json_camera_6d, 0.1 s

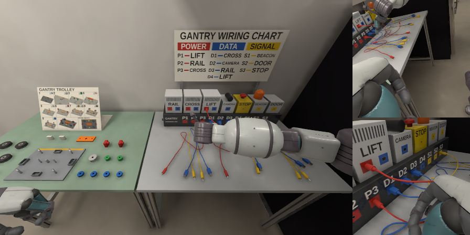R 168 96 755, -21 35 91, 93 -22 30, 0, tips 23 50 131, 29 63 133, 9 56 78. L -413 313 354, 13 90 41, -86 31 -40, 11, tips 24 -36 133, 26 -81 135, 8 -54 93. Base. Head 0 37. Camera 607, 0 -80 -60
{"right": {"position": [0.168, 0.096, 0.755], "rotation": [-0.304, -0.911, 0.278, 0.930, -0.219, 0.296], "gripper": 0.000, "thumb": [0.023, 0.050, 0.131], "index": [0.029, 0.063, 0.133], "middle": [0.009, 0.056, 0.078]}, "left": {"position": [-0.413, 0.313, 0.354], "rotation": [0.486, 0.298, -0.822, -0.864, 0.306, -0.400], "gripper": 0.011, "thumb": [0.024, -0.036, 0.133], "index": [0.026, -0.081, 0.135], "middle": [0.008, -0.054, 0.093]}, "base": [0.000, 0.000, 0.000], "head": [0.000, 0.648]}

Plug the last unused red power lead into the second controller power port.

{"right": {"position": [0.152, 0.088, 0.771], "rotation": [-0.190, -0.930, 0.315, 0.972, -0.134, 0.191], "gripper": 0.000, "thumb": [0.027, 0.063, 0.124], "index": [0.031, 0.050, 0.125], "middle": [0.009, 0.056, 0.079]}, "left": {"position": [-0.414, 0.314, 0.355], "rotation": [0.485, 0.296, -0.823, -0.864, 0.304, -0.400], "gripper": 0.011, "thumb": [0.024, -0.036, 0.133], "index": [0.026, -0.080, 0.135], "middle": [0.008, -0.054, 0.094]}, "base": [0.000, 0.000, 0.003], "head": [-0.003, 0.647]}
